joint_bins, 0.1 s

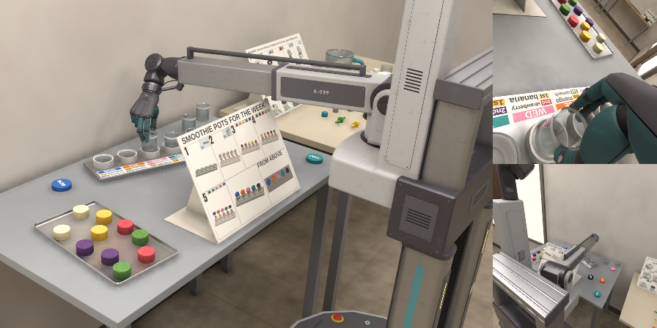R joints -9 85 317 36 -93 -102, 781 222 89, 0 0 -100, -35 94 0, 46, tips 15 17 122, 23 79 123, 7 75 123, -8 29 64, -17 31 56. Torso joints 711. Base. Camera -559 1575 914, 51 -74 -44, -80 -59 6

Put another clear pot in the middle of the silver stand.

128 127 128 128 129 128 84 128 128 128 128 128 128 128 128 128 128 128 128 128 128 128 128 128 128 128
